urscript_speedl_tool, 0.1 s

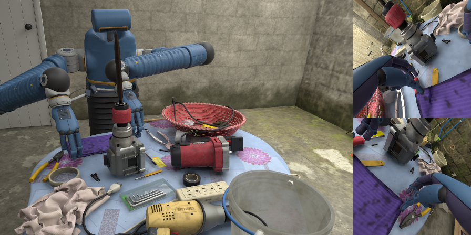R -322 440 752, -5 99 9, 51 10 -85, 33, tips 15 18 144, 24 66 142, 6 66 142, -9 31 71. L -149 410 837, 5 100 -7, -62 8 78, 34, tips 15 -16 145, 24 -66 142, 6 -66 142, -9 -31 71. Camera 1203, 2 38 93, 100 -4 0

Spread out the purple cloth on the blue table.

speedl(in_tool([-0.005, -0.025, -0.094, -0.08, 0.01, -0.17]), a=5) # right
rq_move(183) # right
set_thumb([0.000, 0.000, 0.000]) # right
set_index([0.000, 0.000, 0.000]) # right
set_middle([0.000, 0.000, 0.000]) # right
set_ring([0.000, 0.000, 0.000]) # right
speedl(in_tool([-0.029, 0.029, -0.100, 0.01, 0.11, 0.03]), a=5) # left
rq_move(179) # left
set_thumb([0.000, 0.000, 0.000]) # left
set_index([0.000, 0.000, 0.000]) # left
set_middle([0.000, 0.000, 0.000]) # left
set_ring([0.000, 0.000, 0.000]) # left
